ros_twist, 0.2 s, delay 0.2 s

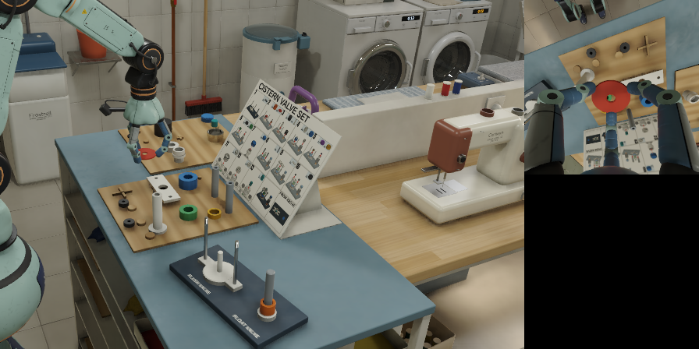R 371 103 189, 0 1 -100, 71 70 0, 51, tips 0 -34 146, 29 17 146, -28 16 146. Base. Camera -13 -1249 902, 41 77 -48, 90 -44 6

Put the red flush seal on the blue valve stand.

twist: {linear: {x: 0.040, y: -0.198, z: -0.002}, angular: {x: 0.00, y: 0.02, z: 0.35}}
gripper: {position: 0.036}
thumb: {thumb_x: 0.000, thumb_y: 0.000, thumb_z: 0.000}
index: {index_x: 0.002, index_y: -0.008, index_z: 0.002}
middle: {middle_x: -0.004, middle_y: 0.001, middle_z: 0.007}
cmd_vel: {linear: {x: 0.000, y: 0.000}, angular: {z: 0.00}}
